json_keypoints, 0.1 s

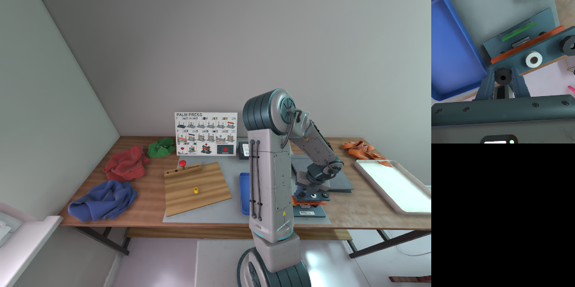R 346 -248 939, 0 0 -100, -37 -93 0, 27. Base. Head 0 42. Camera 7 151 1554, 74 0 -67, 0 -100 0
{"arm": {"points": [345.6, -248.0, 1059.3, 354.7, -226.0, 939.3, 336.9, -269.9, 939.3]}, "base": [0.0, 0.0, 0.000], "head": [0.002, 0.734]}

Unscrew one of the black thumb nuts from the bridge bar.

{"arm": {"points": [344.7, -248.0, 1060.3, 343.9, -237.8, 940.3, 345.8, -258.1, 940.3]}}
